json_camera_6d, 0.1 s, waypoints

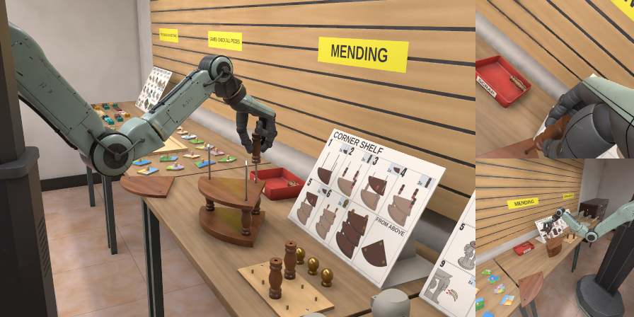R 50 -34 1314, 4 95 30, 87 -18 47, 15, tips 20 41 147, 31 75 149, 8 75 149, -14 52 68. Base. Camera 576, 0 -96 -29
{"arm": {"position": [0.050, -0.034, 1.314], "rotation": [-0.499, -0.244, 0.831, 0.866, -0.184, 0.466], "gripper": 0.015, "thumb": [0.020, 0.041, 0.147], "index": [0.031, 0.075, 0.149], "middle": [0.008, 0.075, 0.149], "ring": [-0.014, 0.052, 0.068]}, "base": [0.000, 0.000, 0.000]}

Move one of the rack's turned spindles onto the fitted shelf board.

{"arm": {"position": [0.050, -0.020, 1.319], "rotation": [-0.499, -0.250, 0.830, 0.866, -0.144, 0.478], "gripper": 0.000, "thumb": [0.022, 0.060, 0.140], "index": [0.028, 0.062, 0.145], "middle": [0.008, 0.065, 0.145], "ring": [-0.013, 0.050, 0.068]}, "base": [-0.001, 0.000, 0.000]}
